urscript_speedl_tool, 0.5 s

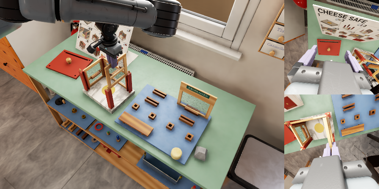R -136 669 706, 0 100 0, 76 0 -64, 7. L -393 637 1173, 0 100 0, 84 0 -55, 94. Base. Camera 978, 0 79 62, 100 0 0

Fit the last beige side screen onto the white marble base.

speedl(in_tool([0.002, -0.001, 0.020, 0.00, 0.00, 0.00]), a=5) # right
rq_move(255) # right
speedl(in_tool([0.000, 0.000, 0.000, 0.00, 0.00, 0.00]), a=5) # left
rq_move(0) # left
set_base([0.000, 0.000, 0.000])
